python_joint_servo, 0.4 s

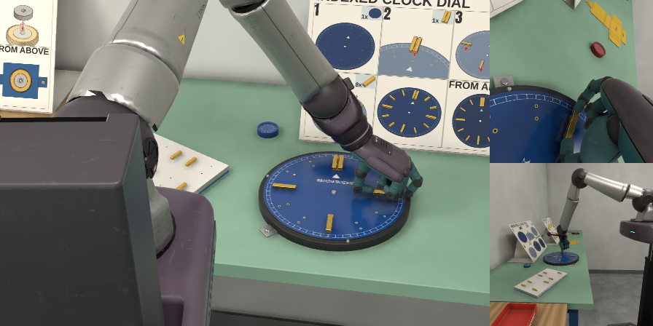R joints 17 70 -22 84 138 -23 -64, 471 -375 20, 0 0 -100, -17 -98 0, 23, tips 16 21 107, 17 73 107, 6 45 63, -10 42 56, -22 41 51. Torso joints 834. Base. Camera -539 -171 812, 82 3 -58, 2 -100 -2
arm.servo_j([0.291, 1.221, -0.384, 1.474, 2.408, -0.408, -1.125])
arm.gripper.move(0.023)
arm.move_thumb(0.016, 0.021, 0.107)
arm.move_index(0.017, 0.073, 0.107)
arm.move_middle(0.006, 0.045, 0.063)
arm.move_ring(-0.010, 0.042, 0.056)
arm.move_little(-0.022, 0.041, 0.051)
torso.move(0.834)
base.move(0.000, 0.000, 0.000)

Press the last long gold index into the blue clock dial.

arm.servo_j([0.293, 1.237, -0.380, 1.459, 2.411, -0.414, -1.118])
arm.gripper.move(0.008)
arm.move_thumb(0.017, 0.036, 0.102)
arm.move_index(0.019, 0.059, 0.102)
arm.move_ring(-0.011, 0.042, 0.056)
arm.move_little(-0.021, 0.040, 0.052)
